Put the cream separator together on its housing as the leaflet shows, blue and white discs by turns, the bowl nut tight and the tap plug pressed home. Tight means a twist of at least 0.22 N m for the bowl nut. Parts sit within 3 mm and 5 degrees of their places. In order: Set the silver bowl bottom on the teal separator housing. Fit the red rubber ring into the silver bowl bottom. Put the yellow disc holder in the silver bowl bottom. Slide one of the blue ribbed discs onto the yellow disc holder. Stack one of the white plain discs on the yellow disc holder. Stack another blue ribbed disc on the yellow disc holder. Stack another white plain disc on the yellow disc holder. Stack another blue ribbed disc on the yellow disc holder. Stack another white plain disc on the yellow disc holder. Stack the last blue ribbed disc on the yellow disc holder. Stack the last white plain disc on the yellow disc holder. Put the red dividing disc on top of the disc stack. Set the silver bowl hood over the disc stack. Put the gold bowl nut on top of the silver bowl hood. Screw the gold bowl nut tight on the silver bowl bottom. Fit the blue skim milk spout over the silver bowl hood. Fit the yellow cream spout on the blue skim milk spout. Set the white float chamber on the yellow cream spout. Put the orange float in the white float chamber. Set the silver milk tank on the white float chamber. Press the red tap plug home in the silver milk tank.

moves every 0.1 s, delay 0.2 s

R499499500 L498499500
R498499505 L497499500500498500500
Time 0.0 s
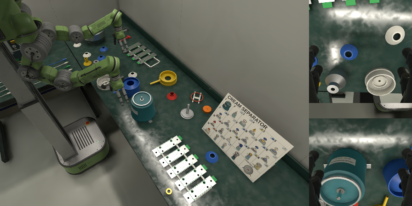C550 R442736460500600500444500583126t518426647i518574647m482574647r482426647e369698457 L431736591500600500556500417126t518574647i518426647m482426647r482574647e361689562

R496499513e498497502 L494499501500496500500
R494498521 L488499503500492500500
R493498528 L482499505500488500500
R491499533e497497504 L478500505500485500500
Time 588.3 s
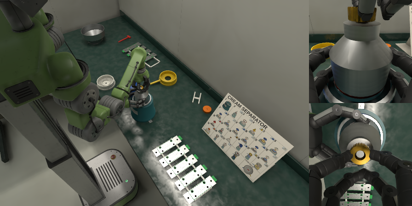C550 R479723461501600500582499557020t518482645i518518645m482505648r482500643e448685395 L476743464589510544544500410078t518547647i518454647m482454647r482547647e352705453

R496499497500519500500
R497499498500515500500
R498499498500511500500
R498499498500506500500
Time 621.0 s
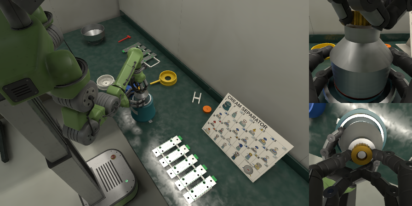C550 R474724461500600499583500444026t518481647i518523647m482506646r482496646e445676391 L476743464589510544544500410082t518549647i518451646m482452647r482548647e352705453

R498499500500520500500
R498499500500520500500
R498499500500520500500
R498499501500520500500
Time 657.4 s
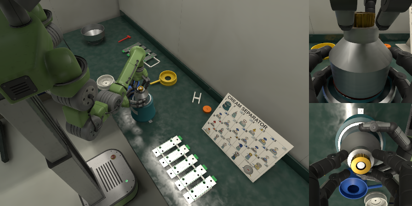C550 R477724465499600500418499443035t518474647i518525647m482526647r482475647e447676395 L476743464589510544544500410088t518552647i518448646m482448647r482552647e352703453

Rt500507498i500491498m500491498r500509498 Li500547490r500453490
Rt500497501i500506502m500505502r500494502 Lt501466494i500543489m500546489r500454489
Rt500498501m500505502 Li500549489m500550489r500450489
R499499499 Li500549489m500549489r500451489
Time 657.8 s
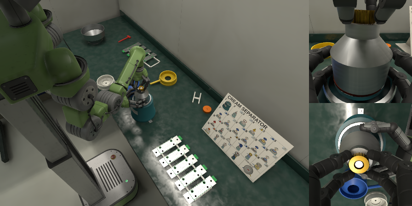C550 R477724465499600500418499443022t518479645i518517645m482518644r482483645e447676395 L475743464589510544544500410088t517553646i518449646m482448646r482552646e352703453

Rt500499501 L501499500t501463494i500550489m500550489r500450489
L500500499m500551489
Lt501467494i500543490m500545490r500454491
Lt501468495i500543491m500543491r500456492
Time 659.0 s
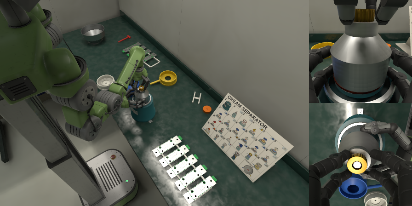C550 R477724465499600500418500443030t518477647i518523646m482523646r482477646e447676395 L475743464589510544544500410082t518549646i518451646m482451646r482550646e352703453

Lt500471497i500539494m500539494r500461494
R501500500 Li500538494r500461494
Lm500537494
Li500538494m500538493r500462494
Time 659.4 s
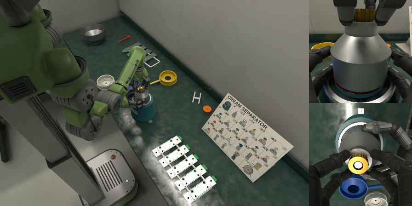C550 R477724465499600500418499443030t518477647i518523646m482523646r482477646e447676396 L475743464589510544544500410082t518549646i518452646m482451646r482549646e352703453

hold
Lt501472497m500539493r500461494
Lr500459494
Lt501470496i500540493r500459493
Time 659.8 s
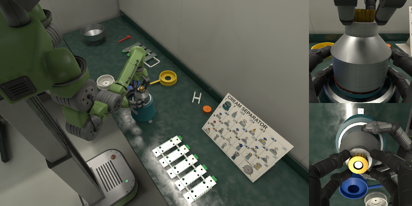C550 R477724465499600500418499443030t518477647i518523646m482523646r482477646e447676396 L475743464589510544544500410085t517551646i518450646m482449646r482551646e352703453

Li500541493m500542492r500458492
Lt500471495r500459492
Lt500470496r500459493
Lt501470497i500540494m500540493r500460494
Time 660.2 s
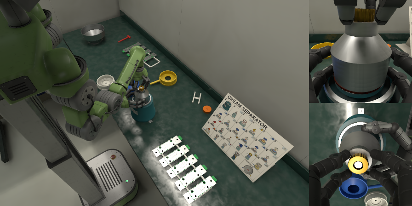C550 R477724465499600500418499443030t518477647i518523646m482523646r482477646e447676396 L475743464589510544544500410084t518550646i518450646m482450646r482550646e352703453

Lm500540493
Lt501473497i500537494m500538494r500462494
Lt500474497i500535494m500536494r500464494
Lt500472497i500538494m500538494r500462494
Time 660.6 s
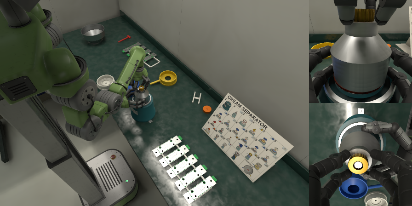C550 R477724465499600500418499443030t518477647i518523646m482523646r482477646e447676396 L475743464589510544544500410082t518550646i518452646m482451646r482549646e352703453

Lm500540494r500460494
Lm500538494
Lt500469497i500542494m500542493r500458494
Li500537494m500539493r500461494
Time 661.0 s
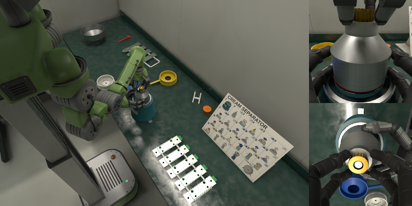C550 R477724465499600500418499443030t518477647i518523646m482523646r482477646e447676396 L475743464589510544544500410087t518552646i518449645m482448646r482552646e352703453

Lt501468495i500543492m500544491r500457492
Lt501470495
Lm500544492
Lt500471496i500540493m500540492r500459492
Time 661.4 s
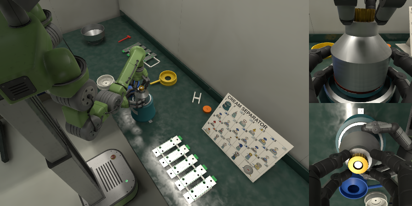C550 R477724465499600500418500443030t518477647i518523646m482523646r482477646e447676396 L475743464589510544544500410086t518552646i518449646m482449646r482551646e352703453

Li500540493r500459493
Lt500470497i500540494m500540493r500460494
Lt501474497i500536495m500537494r500463495
Lm500537495r500463495
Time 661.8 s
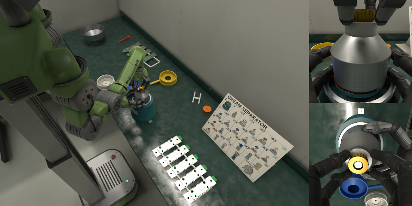C550 R477724465499600500418499443030t518477647i518523646m482523646r482477646e447676396 L475743464589510544544500410083t518549646i518451645m482450646r482550646e352703453

hold
Li500538495m500538494
Lt500472497i500538494m500538494r500461494
R500500498t500505500i500495500m500495500r500504500 Lt500472497r500461494e498507500
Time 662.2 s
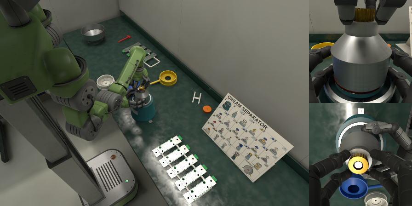C550 R477724465499600500418499443030t518477647i518523646m482523646r482477646e447676396 L475743464589510544544500410082t518549646i518451646m482451646r482550646e352703453

R499500496 Lt500472497i500538495m500538494
R498500495t500505500i500495500r500504500 Lt500469497i500541494m500541494r500459494
Rt500507499i500495500m500495500r500505500 Lt500469496i500543493m500543492r500458493
Ri500495500 Li500540493m500540493r500459493
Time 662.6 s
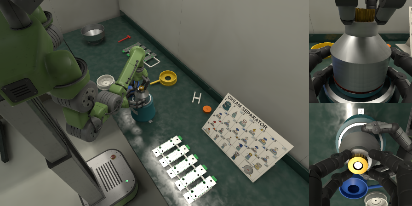C550 R477724464500600500418500443025t518479647i518520647m482520646r482479646e447677395 L475743464589510544544500410087t518551646i518449645m482448646r482551646e351705453

Rt499508499i500495500m500495500r500506499 Lt501467495i500544492m500544491r500455491
Rt499507499i500495500m500495500r500507499 Lt501469496i500541493m500541492r500457492
Rt499507499i500496500m500495500 Lt501470497i500539494m500540493r500458494
Rt498507499r500507499 Lt501472497i500537494m500538493r500460494
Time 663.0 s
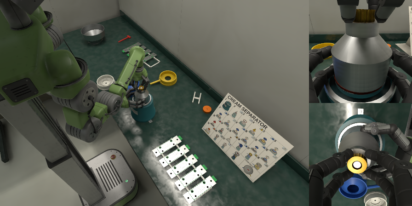C550 R477724464500600500418500443016t520482647i518514647m482515646r482480647e447677395 L475743464589509544544500410084t517551646i518451645m482451646r482552646e351704453

L503499500i500536494r500461494
Rr500507499 Lt501471496i500539493m500539492r500459493
Rt498503499i500498499m500498499r500503499 Lt501472497i500537495m500537494r500460495
Rt497512495i500485493m500486493r500516493 Lt501474497i500535496m500535495r500462496
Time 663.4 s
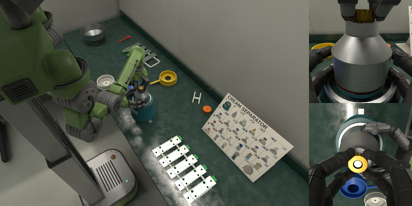C550 R477723464500600501418500442010t521485648i518512647m482511647r482483647e447677395 L475743464590509544544501410084t518550647i518451645m482451646r482552646e351704453

Rt497504499i500499500m500499500r500505499 Lt500475497i500532496m500532495r500464496
Rt497506498i500494498m500495498r500508497 Lt500475498i500532497m500533496r500465497
Rt495509496i500484494m500490495r500517494 Lt501473498i500534496m500535496r500463496
Rt496513494i500476488m500484490r500522489 Lt501474497i500534495m500535495r500464495
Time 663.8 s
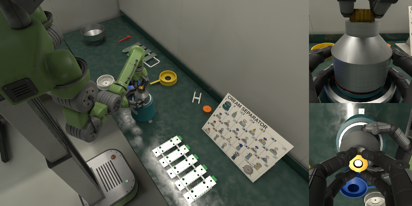C550 R477723465500600501418501442006t523490646i518511646m482504645r482485646e447677395 L475743464590509543544500410086t518552646i518450646m482449646r482553646e351705453

Ri500478490m500486492r500519491 Lt501474497i500534496m500534495
R501508496t497508497i500486494m500491495r500515494 Lt501478498i500530497m500530496r500468497
R503507497t496494501i500502499m500507502r500500499 Lt501491500i500514501m500514500r500484501
R504507497499500500500t497482502i500518502m500523505r500486501 L502499501t501503501i500498501m500499501r500501502
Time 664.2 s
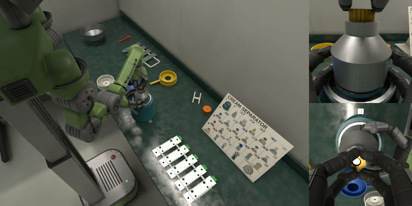C550 R476722464500600501418501442000t522493644i518507644m482502642r482489645e447676395 L475743464590509543544500410083t518549647i518451646m482451646r482551646e352705453

Rt496478502i500524502m500526505r500480502 L502497501t501507500i500491500m500493500r500506501
Ri500520502r500480503 L502497501m500491500r500507500
Rr500490502 Lr500506500
R500499500 Lm500498500r500502500
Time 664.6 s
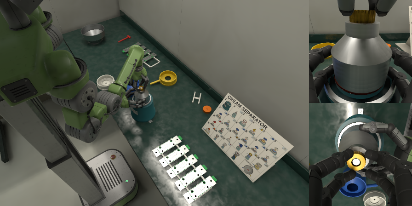C550 R476722464500600500418500442026t520478646i518520646m482520646r482480645e446676395 L475743464589510544544500410090t518554647i518448647m482448647r482553647e351705453

R499498502m500501500r500499500
R499500502 Lr500499500
R500503501
hold
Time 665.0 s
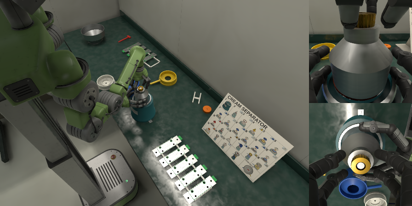C550 R477723464500600500418500442044t518470647i518530646m482530647r482470647e447676395 L476742464589510544544500410097t519556647i518443647m482442647r482558647e351704453

R500501499
hold
hold
hold
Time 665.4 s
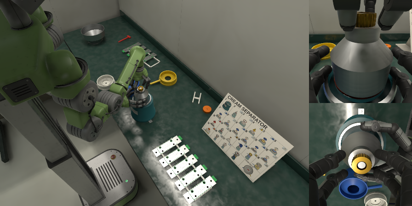C550 R477724465500600500418500442044t518470647i518530646m482530647r482470647e447677396 L475742464589510544544500410097t519556647i518443647m482442647r482558647e351704453

hold
hold
R499499498
hold
hold
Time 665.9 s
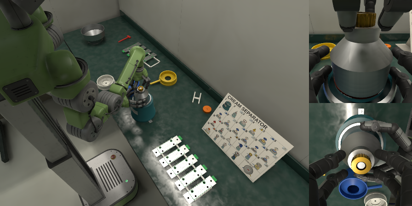C550 R477724465500600500418500442044t518470647i518530646m482530647r482470647e447677396 L475742464589510544544500410097t519556647i518443647m482442647r482558647e351704453

R499499499
L501499499
hold
L501499498
hold
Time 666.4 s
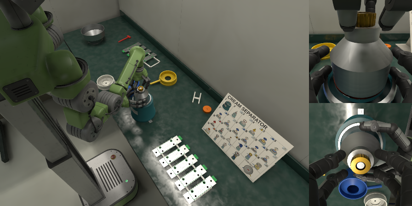C550 R477724465500600500418500442044t518470647i518530646m482530647r482470647e447677395 L475742464589510544544500410097t519556647i518443647m482442647r482558647e351704453

hold
hold
Lt500495500i500506500m500505500r500495500
Lt500489500i500511500m500511500r500490500
Li500511500m500511500r500489500
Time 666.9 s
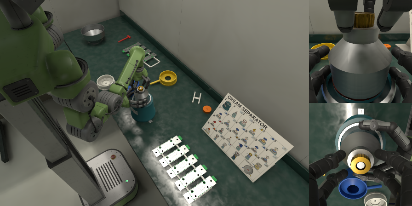C550 R477724465500600500418500442044t518470647i518530646m482530647r482470647e447677395 L476742464589510544544500410097t519556647i518443647m482442647r482558647e352705453

Lt499500500i500504500m500504500r500497500
Lt500492500i500515500m500515500r500487500
Lt500482499i500528498m500527498r500474498
Lt500478499i500532497m500531497r500469497
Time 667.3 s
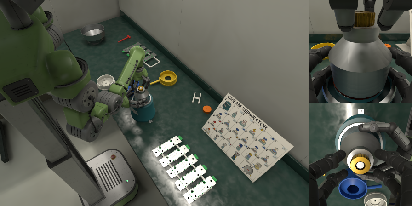C550 R477724465500600500418500442044t518470647i518530646m482530647r482470647e447677395 L476743464589510544544500410088t519552647i518448646m482448646r482552647e352705453

Lt500478498i500531496m500531496r500470496
L502497500t501476498i500531495r500468496
Lr500468497
Lt501475498i500533496m500533496
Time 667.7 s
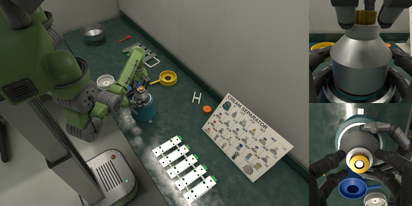C550 R477724465500600500418500442044t518470647i518530646m482530647r482470647e447677395 L475743464589511544544500410084t518551647i518451647m482449646r482550646e351704453

Lm500533496
Lr500468496
Lr500467496
Li500531495
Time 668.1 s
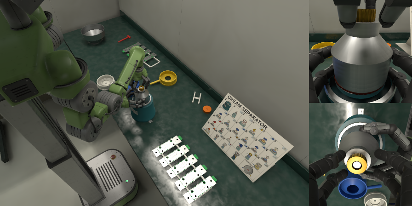C550 R476724465500600500418500442044t518470647i518530646m482530647r482470647e447677395 L475743464589511544544500410080t518549647i518453646m482453646r482550646e351704453

hold
hold
hold
hold
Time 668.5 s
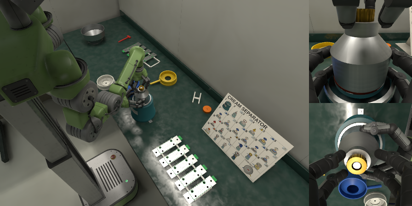C550 R476724464500600500418500442044t518470647i518530646m482530647r482470647e447677395 L475743464589511544544500410084t518550647i518450646m482450646r482551646e351704453

hold
hold
hold
Li500534496
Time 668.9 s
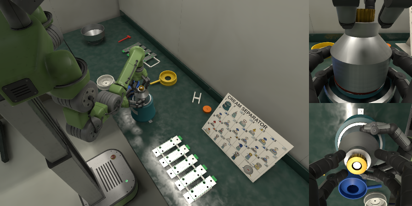C550 R476724465500600500418500442044t518470647i518530646m482530647r482470647e447677395 L475743464589510544544500410083t518550647i518451646m482451646r482550646e351704453

Lt500475497i500535496m500534495
Lt500477498i500532496m500531496
Li500535496m500534496
Lt501474498
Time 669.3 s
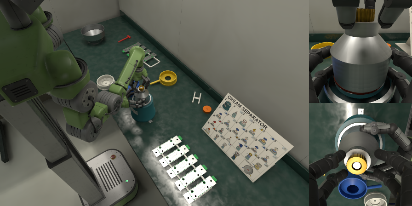C550 R476724465500600500418500442044t518470647i518530646m482530647r482470647e447677395 L475743464589510544544500410084t518550647i518450646m482450646r482551646e351704453

Lm500532496
Lm500533495
Lr500466496
hold
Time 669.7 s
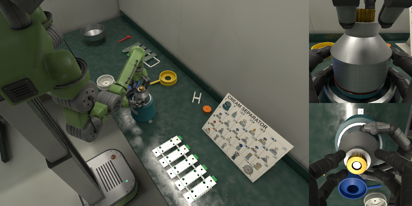C550 R476724465500600500418500442044t518470647i518530646m482530647r482470647e447677395 L475743464589510544544500410083t518550647i518451646m482451647r482550646e351704453

Lt500476497i500532496m500531496r500467496
Li500533496m500533496r500466496
hold
hold
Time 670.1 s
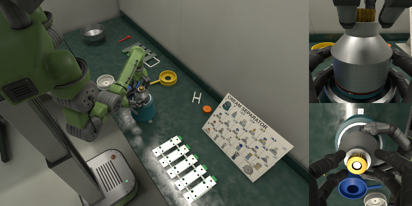C550 R476724465500600500418500442044t518470647i518530646m482530647r482470647e447677395 L475743464589510544544500410083t518550647i518451646m482451646r482551646e351704453

Li500531496m500530496r500468497
hold
Li500533495m500532495r500467496
Lt501476498i500533496m500533496r500467496
